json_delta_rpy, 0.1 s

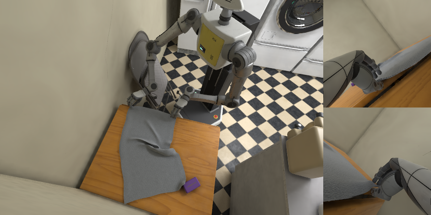R 735 -78 777, 70 5 -71, 71 5 71, 15, tips 16 33 134, 25 64 136, 6 64 135, -11 65 131. L 493 171 778, 63 33 -71, -62 -33 -71, 18, tips 15 -30 134, 25 -66 135, 6 -63 136, -11 -64 131. Camera 846 659 1889, -24 -46 -86, -87 49 -2

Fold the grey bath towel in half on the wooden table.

{"right": {"position": {"x": -0.3, "y": 0.0, "z": -0.8}, "grip": 0.06, "thumb": {"thumb_x": 0.2, "thumb_y": 1.8, "thumb_z": 0.0}, "index": {"index_x": 0.0, "index_y": -2.0, "index_z": 0.1}, "middle": {"middle_x": 0.0, "middle_y": -1.6, "middle_z": 0.0}, "ring": {"ring_x": 0.0, "ring_y": -1.6, "ring_z": 0.0}}, "left": {"position": {"x": -0.5, "y": 0.2, "z": -0.7}, "grip": 0.09, "thumb": {"thumb_x": 0.2, "thumb_y": -2.6, "thumb_z": -0.1}, "index": {"index_x": 0.0, "index_y": 1.6, "index_z": 0.0}, "middle": {"middle_x": 0.0, "middle_y": 1.6, "middle_z": 0.0}, "ring": {"ring_x": 0.0, "ring_y": 1.6, "ring_z": 0.0}}}
